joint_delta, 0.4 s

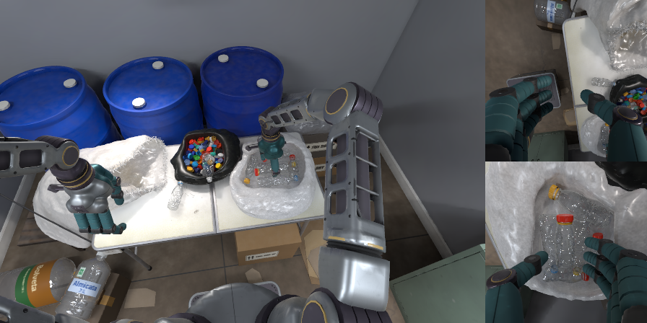R joints 15 66 11 79 123 -45 -147, 780 -280 128, 1 -12 -99, 100 0 1, 84, tips 0 -58 232, 37 55 235, 0 55 235, -37 55 235. L joints 45 18 31 127 -46 41 -169, 486 381 387, 0 0 -100, 99 -16 0, 68, tips 0 49 232, 37 -46 234, 0 -46 234, -37 -46 235. Torso joints 229. Camera 50 -10 1222, 57 -9 -81, -15 -99 0

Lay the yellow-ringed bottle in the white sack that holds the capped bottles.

R491421529534535441480500t500500500i500500500m500500500r500500500 L499501500499501502500499t500500500i500500500m500500500r500500500
